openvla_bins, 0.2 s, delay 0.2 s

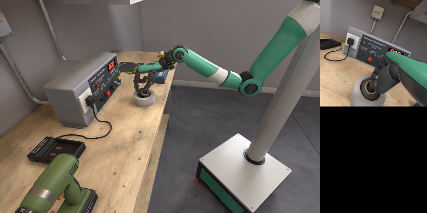R -102 -91 869, -32 83 45, -94 -35 -2, 1, tips 22 43 153, 24 73 155, 9 55 83. Camera 1428, -1 -80 -60

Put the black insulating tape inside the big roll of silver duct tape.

129 134 132 128 128 128 0 128 128 128 128 128 128 128 128 128
